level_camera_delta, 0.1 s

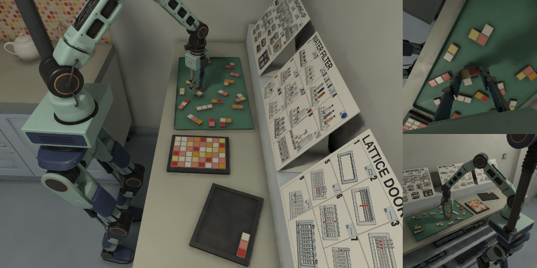R -12 785 1046, 0 100 0, 65 0 76, 49. Base. Camera 835, 1 73 69, 100 -1 0

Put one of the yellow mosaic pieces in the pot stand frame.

R506487468500490500494 B500500500
